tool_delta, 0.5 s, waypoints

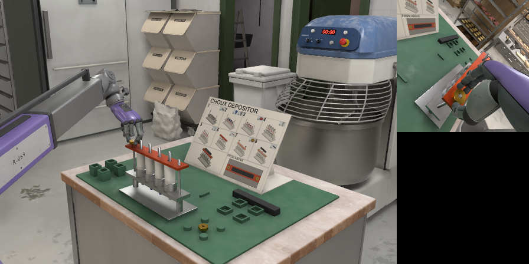R -228 452 1359, 0 100 1, 82 0 -58, 27, tips 15 26 121, 24 69 123, 6 68 123, -9 32 78, -18 32 70. Base. Camera 1550, 0 30 95, 100 0 0

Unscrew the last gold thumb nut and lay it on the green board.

R500500500500499439482t501514497i499494499m500492498r500499496l502499496 B500500500
